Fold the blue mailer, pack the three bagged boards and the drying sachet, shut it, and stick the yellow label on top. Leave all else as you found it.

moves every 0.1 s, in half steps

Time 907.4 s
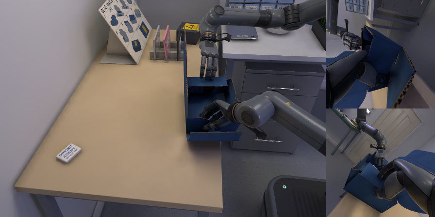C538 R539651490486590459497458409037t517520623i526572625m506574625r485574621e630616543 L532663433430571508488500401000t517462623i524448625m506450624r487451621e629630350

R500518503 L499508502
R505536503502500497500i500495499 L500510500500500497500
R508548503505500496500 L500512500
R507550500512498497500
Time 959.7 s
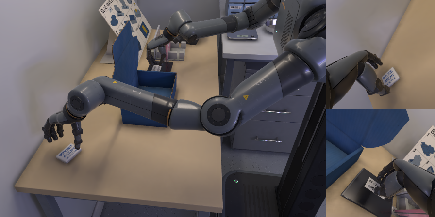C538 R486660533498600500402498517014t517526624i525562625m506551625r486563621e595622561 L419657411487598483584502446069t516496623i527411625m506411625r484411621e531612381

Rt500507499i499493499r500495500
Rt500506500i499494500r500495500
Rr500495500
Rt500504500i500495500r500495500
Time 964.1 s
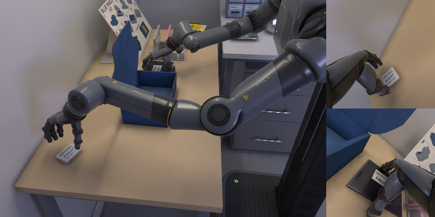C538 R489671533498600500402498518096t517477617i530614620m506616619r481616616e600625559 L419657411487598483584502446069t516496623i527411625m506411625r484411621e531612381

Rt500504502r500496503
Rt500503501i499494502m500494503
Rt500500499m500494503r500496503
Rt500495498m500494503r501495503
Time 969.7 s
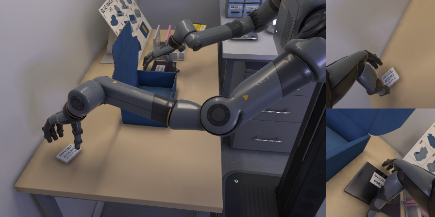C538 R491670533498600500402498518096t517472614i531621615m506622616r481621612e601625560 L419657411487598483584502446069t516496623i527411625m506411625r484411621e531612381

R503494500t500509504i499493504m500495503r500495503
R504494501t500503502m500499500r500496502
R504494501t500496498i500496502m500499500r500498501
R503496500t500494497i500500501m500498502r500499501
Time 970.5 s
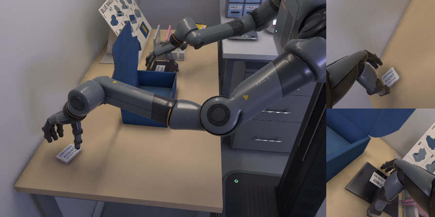C538 R492668533498600500401498516096t517479617i530610621m506612622r481612618e603624561 L419657411487598483584502446069t516496623i527411625m506411625r484411621e531612381

Rt500503502i500501500
hold
hold
hold
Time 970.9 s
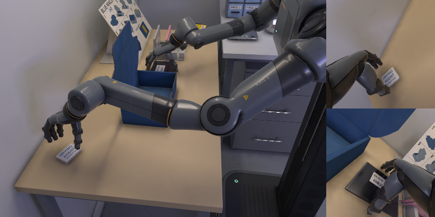C538 R492668533498600500401498517096t517482619i530611621m506612622r481612618e602624561 L419657411487598483584502446069t516496623i527411625m506411625r484411621e531612381

hold
R500502500
R500506500
R500510500
R500512500
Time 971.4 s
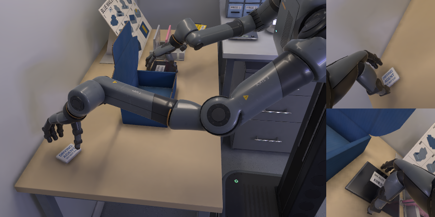C538 R492669533498600500401498516096t517482619i530611621m506612622r481612618e603624560 L419657411487598483584502446069t516496623i527411625m506411625r484411621e531612381

R500510500
R500506500
R500504500
hold
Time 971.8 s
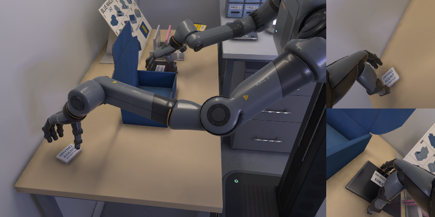C538 R492670533498600500401498517096t517482619i530611621m506612622r481612618e603625560 L419657411487598483584502446069t516496623i527411625m506411625r484411621e531612381

hold
hold
Rt500505503i499493503m500495503r500495503
hold
Rt500506503m500495502r501495502
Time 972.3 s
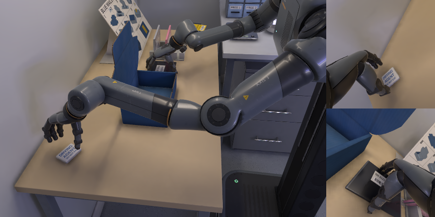C538 R492670533498600500401498516096t517483620i529607623m506609624r482608621e603625560 L419657411487598483584502446069t516496623i527411625m506411625r484411621e531612381

R500500500t500504501i500501500m500499500r501494501
Rt500508503i500498501m500499500
Ri500497501m500499500r500499500
Ri500496501r500499501
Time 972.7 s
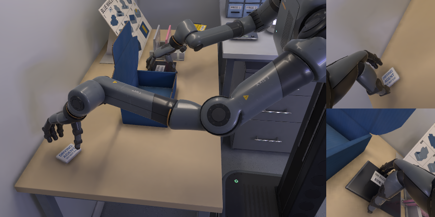C538 R492670533498600500401498516096t517484621i529608623m506608624r482607620e602624560 L419657411487598483584502446069t516496623i527411625m506411625r484411621e531612381

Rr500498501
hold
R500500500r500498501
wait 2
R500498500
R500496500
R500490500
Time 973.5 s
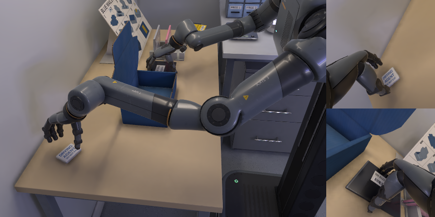C538 R492670533498600500401498516096t517485621i529608623m506608624r482607621e602624560 L419657411487598483584502446069t516496623i527411625m506411625r484411621e531612381

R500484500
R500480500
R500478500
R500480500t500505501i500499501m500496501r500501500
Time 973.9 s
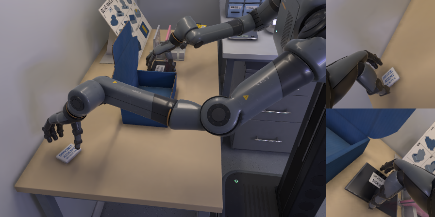C538 R492666533498600500401498516096t517491623i529604624m506608624r482605622e602624561 L419657411487598483584502446069t516496623i527411625m506411625r484411621e531612381

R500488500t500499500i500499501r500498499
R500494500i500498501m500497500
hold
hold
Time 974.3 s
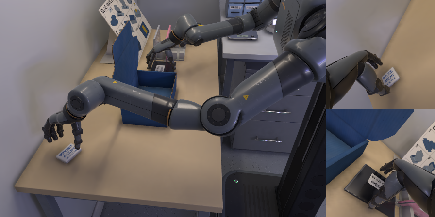C538 R492664533498600500401498517096t517490623i529603625m506604624r482603621e602623561 L419657411487598483584502446069t516496623i527411625m506411625r484411621e531612381

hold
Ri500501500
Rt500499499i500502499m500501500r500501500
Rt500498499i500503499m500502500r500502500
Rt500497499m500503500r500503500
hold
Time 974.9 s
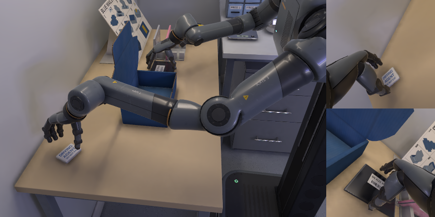C538 R492664533498600500401498517096t517488622i529605624m506606624r482606621e602623561 L419657411487598483584502446069t516496623i527411625m506411625r484411621e531612381

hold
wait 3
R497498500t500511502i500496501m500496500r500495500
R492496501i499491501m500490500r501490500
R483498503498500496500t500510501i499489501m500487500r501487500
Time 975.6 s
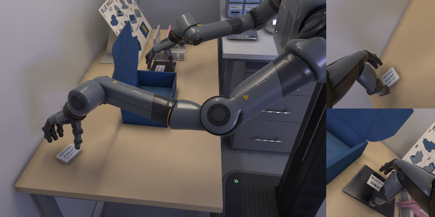C538 R491664533498600500401498516086t517497624i528598625m506600624r483599621e601623561 L419657411487598483584502446069t516496623i527411625m506411625r484411621e531612381

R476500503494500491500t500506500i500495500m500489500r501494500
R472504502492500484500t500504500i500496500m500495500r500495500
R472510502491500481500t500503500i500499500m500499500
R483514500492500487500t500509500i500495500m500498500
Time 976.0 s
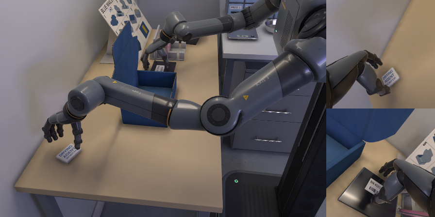C538 R485665533510599494402510516074t517502624i528593625m506592624r483592621e592622560 L419657411487598483584502446069t516496623i527411625m506411625r484411621e531612381

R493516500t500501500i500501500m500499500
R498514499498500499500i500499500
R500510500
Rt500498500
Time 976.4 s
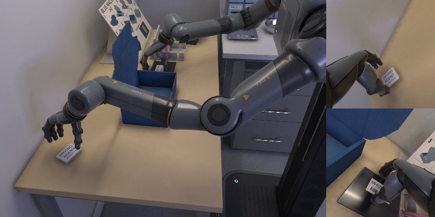C538 R485668533511599493402512516072t517503624i528592625m506591624r483592621e590622559 L419657411487598483584502446069t516496623i527411625m506411625r484411621e531612381

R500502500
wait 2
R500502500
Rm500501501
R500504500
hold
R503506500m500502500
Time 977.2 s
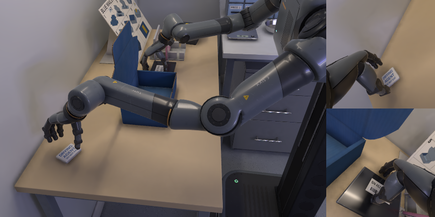C538 R485668533510599493402511516072t517502624i528592625m506590625r483592621e591622559 L419657411487598483584502446069t516496623i527411625m506411625r484411621e531611382

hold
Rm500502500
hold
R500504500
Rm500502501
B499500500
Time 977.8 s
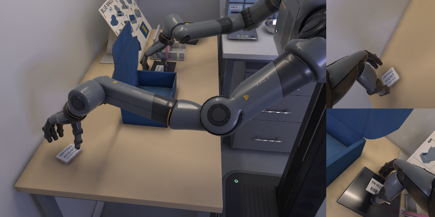C538 R485668533510599493402511516073t517502624i528592625m506591624r483592621e591623559 L419657411487598483584502446069t516496623i527411625m506411625r484411621e531612382

B497500500
B496500500
B495500500
B493500500
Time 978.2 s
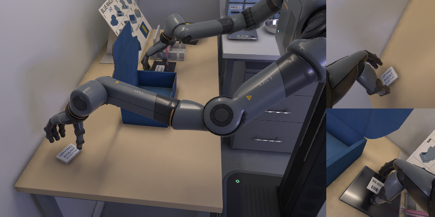C538 R487668533510599493402511516075t517502624i528592625m506595625r483592621e592622559 L421657411487598483584502446069t516496623i527411625m506411625r484411621e532612381

Rm500498501 B492500500
Rm500497501 B491500500
Rm500496500 B491500500
Rm500495500 B490500500
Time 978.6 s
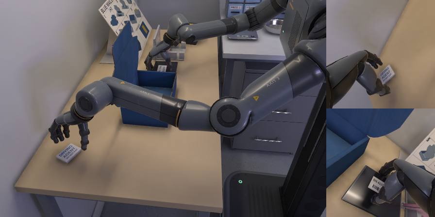C538 R490668532510599493402511516074t517502624i528592625m506594625r483592621e596622558 L425657410487598483584502446069t516496623i527411625m506411625r484411621e536612381

Rm500495500 B490500500
B490500500
B490500500
B490500500
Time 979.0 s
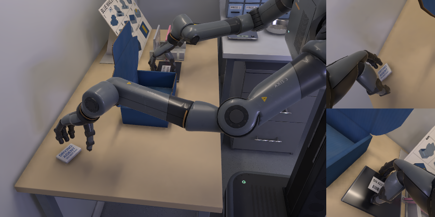C538 R495668531510599493402511516073t517502624i528592625m506591625r483592621e600622557 L429657409487598483584502446069t516496623i527411625m506411625r484411621e540612380

B490500500
B491500499
B492500499
B492500500
